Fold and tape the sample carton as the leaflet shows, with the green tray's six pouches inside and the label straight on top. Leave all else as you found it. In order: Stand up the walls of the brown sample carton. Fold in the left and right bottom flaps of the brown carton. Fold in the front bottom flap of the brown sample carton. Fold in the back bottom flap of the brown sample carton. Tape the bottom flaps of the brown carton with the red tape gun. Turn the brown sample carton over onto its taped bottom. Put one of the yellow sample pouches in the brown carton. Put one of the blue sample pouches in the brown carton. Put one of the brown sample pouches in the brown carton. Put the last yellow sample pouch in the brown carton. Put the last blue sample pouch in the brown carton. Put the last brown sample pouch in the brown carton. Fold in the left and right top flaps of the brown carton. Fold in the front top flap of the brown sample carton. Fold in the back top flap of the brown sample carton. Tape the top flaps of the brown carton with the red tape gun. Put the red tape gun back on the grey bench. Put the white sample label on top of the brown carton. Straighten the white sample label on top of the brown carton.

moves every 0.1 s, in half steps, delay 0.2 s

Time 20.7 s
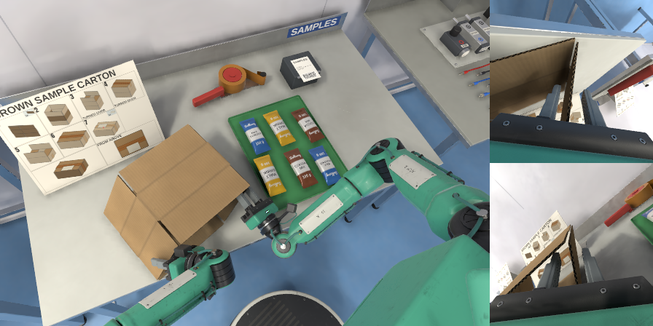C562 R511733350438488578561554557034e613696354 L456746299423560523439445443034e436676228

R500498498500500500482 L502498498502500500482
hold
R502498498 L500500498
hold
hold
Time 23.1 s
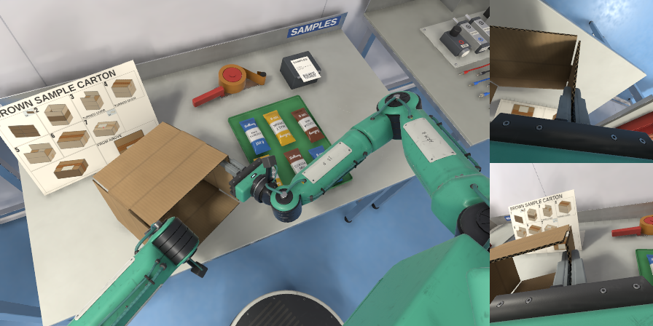C562 R495697356428533561565502576003e610659375 L460711299475595517435496424003e424659211

R438454535488464457500 L513436513488464455500
R434464537484468459500 L511444515484466457500
R434472537482470461500 L507452512482470459500
R432480533482472463500 L503462512482472459500
R429488525486472461500 L504472510484470459500
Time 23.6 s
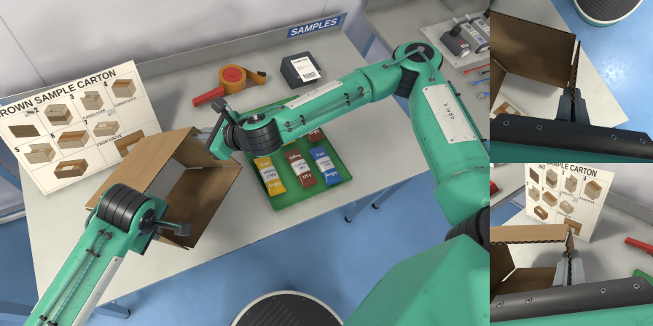C562 R478685365434569530533490594003e599630379 L463694302514599505467509406003e423656214

R427498515490472463500 L502482508488468461500
R428506505492472464500 L500488506490468461500
R432514501494472466500 L500496504494470464500
R434522497495472468500 L502504504496470466500
R440528493499472472500 L502508502497472468500
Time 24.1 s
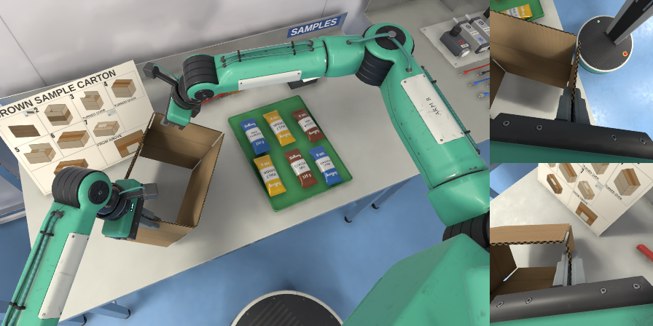C562 R460684370457590507506496600003e576623374 L463688305546589501494504400003e424659214

R444528489501474476500 L504510502499472472500
R451526486501476480500 L506510500501476476500
R459524484503478484500 L508510500503478480500
R471516487502480492500 L514508501503480488500e503514474
R482510489502484498500 L516506501502482494500
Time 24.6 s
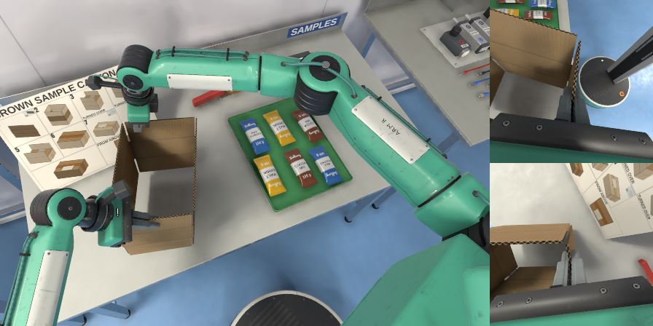C562 R441692368485599496478501597003e540630351 L463691306567572515522500402003e426668205

R492506494502486502500 L518504505500486498500
R494504494500488502500 L516504505500488498500
R498506498500494502500 L510506502500492498500
R500508500 L504508498
R502506500502500504500 L502504498
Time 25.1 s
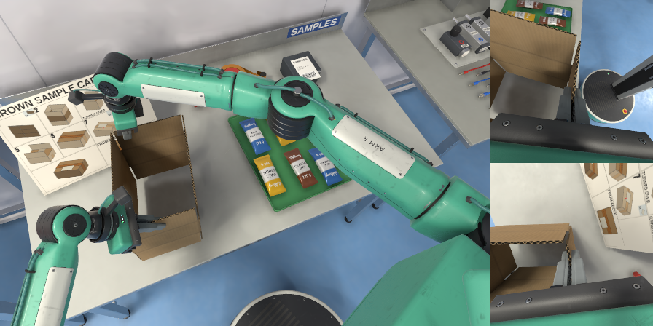C562 R436695365489599494464501593003e533633344 L467694307567570526536500407003e427670200

hold
hold
hold
B500500501
B502495509
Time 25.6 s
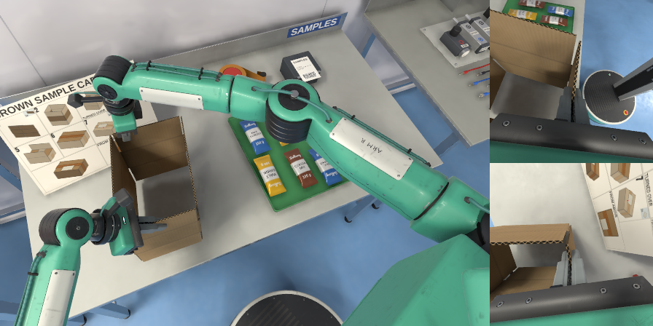C562 R436696365488599495464501593003e533633344 L467695307566570526536500407003e427670200

B506485523
B510475538
B514467550
R506498506 B517460560
L504498500 B519457567
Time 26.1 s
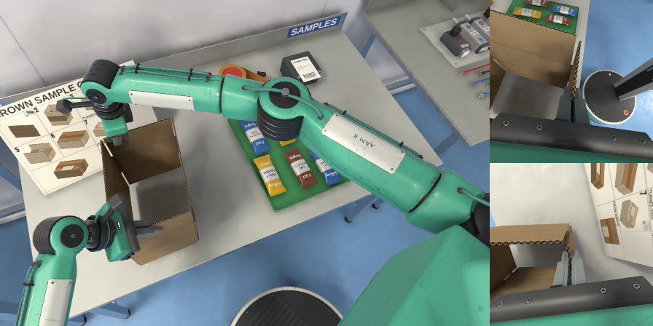C562 R428696360489599494456500590003e525633349 L463695304564570532544501410003e434670195

B520456569
B519458566
B517462560
B513468550
B509476537
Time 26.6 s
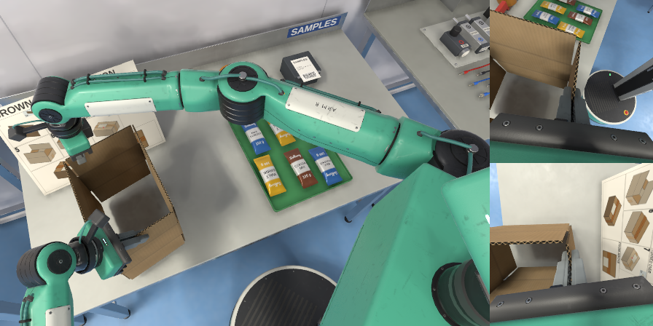C562 R409696346490599491437501578003e508633355 L456695299555570545563501422003e451670186

B505487521
hold
hold
hold
hold
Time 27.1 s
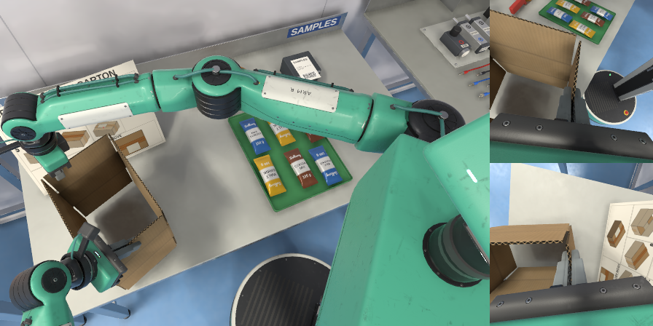C562 R401696336491599490429501570003e498633357 L453695296550570551572501430003e461670182

hold
R523498521500506502500 L517502513500506500500
R540500536500512504500 L531508521500512498500
R548512540498514504500 L541516526500514498500
R545524532498514502500 L543524522500514498500
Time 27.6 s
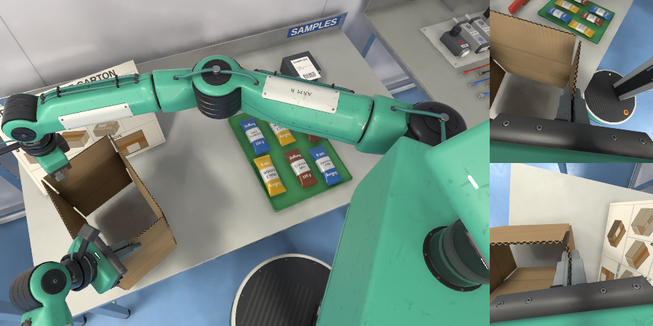C562 R403696338491599491431500572003e501632366 L454695296551570550569501428003e460671184

R529530517498512502500 L528528511500512498500
R510528504500510502500 L512526501500510498500
R502516498 L502516498502506496500
R502506498500502502523 L502504500502502498523
R504502500498500502500
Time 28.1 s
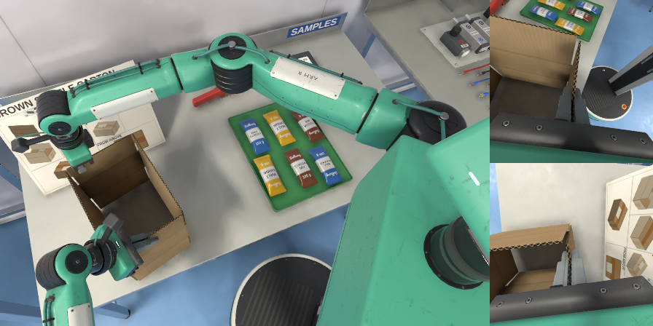C562 R410703344489599492439500579003e505635375 L461702300556571543561500421003e460674189

R504500502 L504496502
hold
hold
hold
R522496511496504506518e517494531 L496490506494504510526
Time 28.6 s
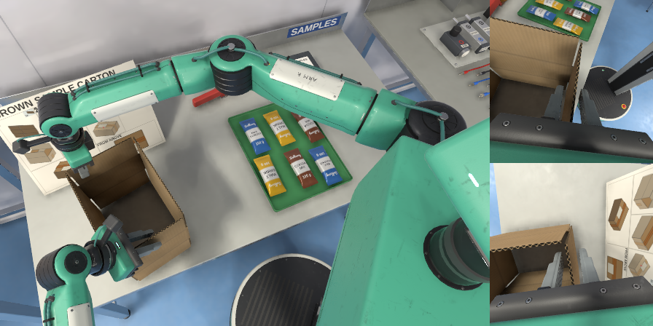C562 R410704344489599491440500580026e505636375 L461703300557570543560500420026e460675189

R541496520491506514532 L487480511485506519540
R553500524487504519500 L481478519481504525540
R555504519483502521500 L475482519479502529540
R553504516483500519500 L469484517479500531526
R549504516487500517500 L467486515481500529500
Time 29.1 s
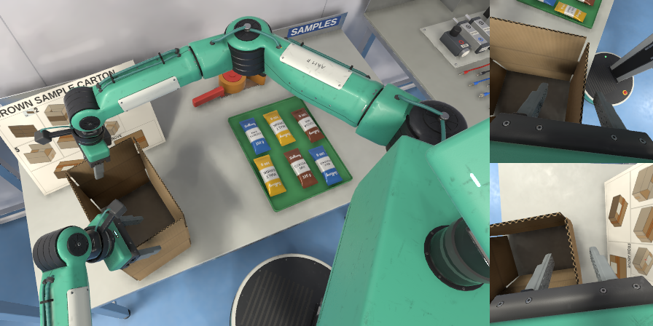C562 R419704348476596483442500582058e517636394 L456699303545583531558500418094e455667197

R538502508491500514500 L475490511487500521500
R528502495 L483494511491500512500
R521502485498500502500 L483500517496500506500
R519500479 L479502527
R517502481e496498498 L479506531
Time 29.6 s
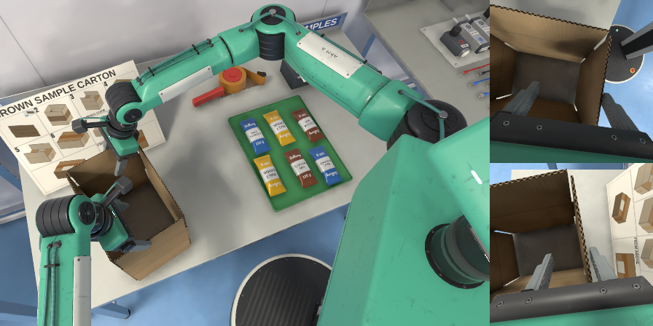C562 R428705349466591477442499582058e528638404 L450697307531593521558499418100e452661204

R517506481e494500496 L481510529
R517512479e492506494 L481514527
R517518477 L481518527
R517524475 L481520527
R517530475 L483520527e501500532
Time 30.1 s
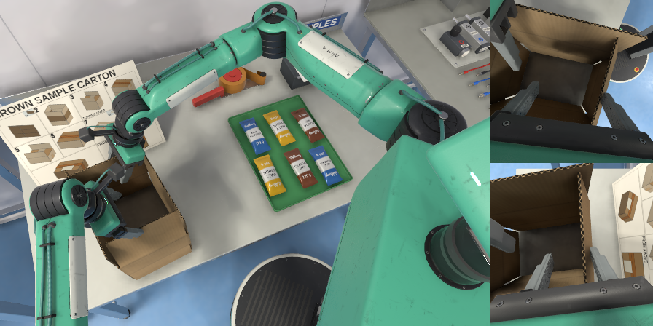C562 R432707344465591477443498582059e529638405 L444701315531593521558499418101e451661215

R517536479 L485524523e501500528
R515538485 L487528519
R511536486 L487532515
R508534490 L489534514
R506530494 L491536512
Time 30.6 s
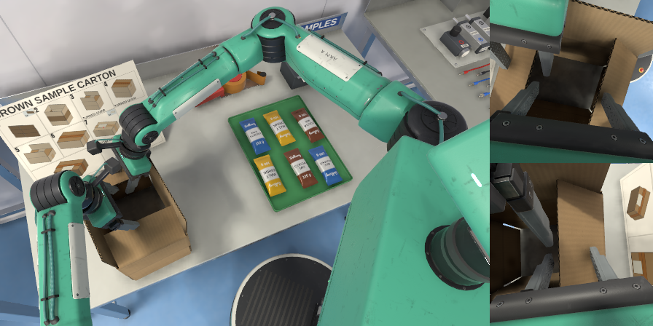C562 R434712340465591477443498582058e528640404 L440706320531593521558499418101e451661220

R506528496 L491542514
L491546516
R506520492 L493546514
L496534510
hold
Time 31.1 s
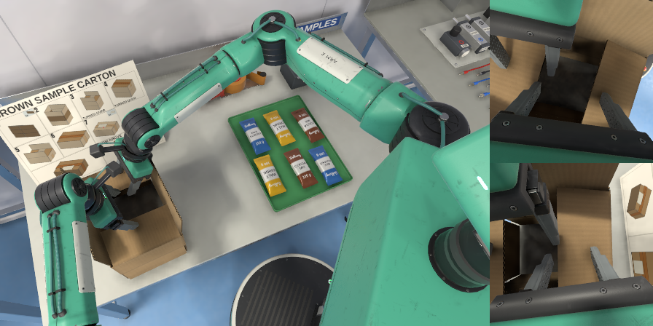C562 R434715341464591478443497582060e528642404 L438714322532593519556498417096e453665224

hold
R506504492
R506500496496500496495
R506480504498508498500
R507454514498516498488
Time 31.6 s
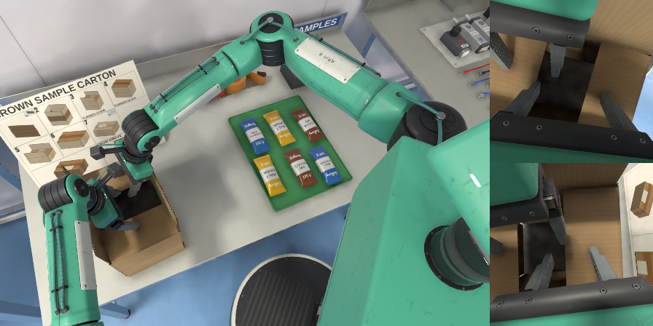C562 R435716340465591477443498582059e528642404 L438717323531593520557498418098e453666225

R517428521498512500500e519460521
R531414523498504502494e531450529
R547406528494500510500
R558414535489500518500
R564452535487500519500
